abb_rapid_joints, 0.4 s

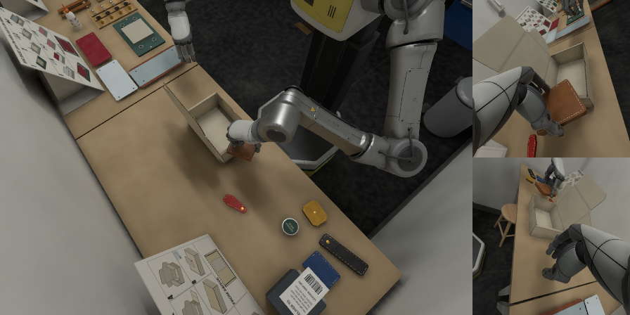R joints 21 78 -32 138 74 -53 1, 472 -269 943, 0 0 -100, 53 85 0, 31, tips 15 27 134, 25 74 136, 7 74 135, -11 74 131. L joints 31 45 -33 125 61 -75 2, 553 143 922, 1 -1 -100, -49 87 -1, 58, tips 10 2 134, 16 -98 138, 7 -48 68, -11 -47 60. Torso joints 740. Base. Camera 775 445 1654, -21 -34 -91, -78 62 -5
T_ROB_R: MoveAbsJ [20.9,78.3,-31.8,138.0,74.0,-52.7,1.2], vmax, fine, tool0;
T_ROB_R: g_MoveTo 30.7;
T_ROB_R: Set_thumb [14.7,27.1,134.5];
T_ROB_R: Set_index [25.1,74.2,135.5];
T_ROB_R: Set_middle [6.7,73.8,135.0];
T_ROB_R: Set_ring [-11.3,73.9,130.9];
T_ROB_L: MoveAbsJ [31.3,45.4,-33.2,125.3,60.6,-74.7,1.6], vmax, fine, tool0;
T_ROB_L: g_MoveTo 58.4;
T_ROB_L: Set_thumb [10.0,1.7,134.4];
T_ROB_L: Set_index [16.4,-97.6,137.9];
T_ROB_L: Set_middle [6.7,-48.3,68.2];
T_ROB_L: Set_ring [-11.5,-46.7,60.1];
Set_torso [740.1];
Set_base [0.0,0.0,0.0];

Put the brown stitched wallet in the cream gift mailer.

T_ROB_R: MoveAbsJ [20.9,78.3,-31.8,138.0,74.0,-52.6,1.2], vmax, fine, tool0;
T_ROB_R: g_MoveTo 30.8;
T_ROB_R: Set_thumb [14.3,27.3,134.4];
T_ROB_R: Set_index [25.1,74.1,135.5];
T_ROB_L: MoveAbsJ [39.0,41.6,-37.7,118.4,71.8,-75.2,-14.1], vmax, fine, tool0;
T_ROB_L: g_MoveTo 43.8;
T_ROB_L: Set_thumb [10.9,-19.8,135.5];
T_ROB_L: Set_index [16.2,-86.4,139.0];
T_ROB_L: Set_middle [6.7,-48.3,68.1];
T_ROB_L: Set_ring [-11.5,-46.8,60.2];
Set_base [0.0,0.1,0.0];
